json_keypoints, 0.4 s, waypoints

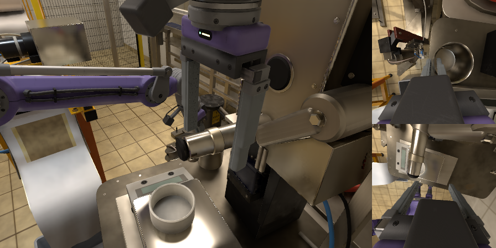R 449 -121 364, 0 0 -100, 0 -100 0, 80. L 698 180 54, 34 -8 -94, 0 -100 9, 14. Camera 292 -285 542, 48 67 -57, 82 -58 1
{"right": {"points": [449.0, -121.1, 483.9, 449.1, -71.1, 363.9, 449.0, -171.1, 363.8]}, "left": {"points": [657.0, 189.4, 166.7, 697.9, 162.6, 55.8, 697.9, 196.5, 52.9]}}

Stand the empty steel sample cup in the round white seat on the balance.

{"right": {"points": [449.1, -121.0, 483.8, 449.2, -71.0, 363.8, 449.1, -171.0, 363.8]}, "left": {"points": [656.5, 189.4, 170.6, 697.4, 169.7, 59.0, 697.4, 189.6, 57.3]}}
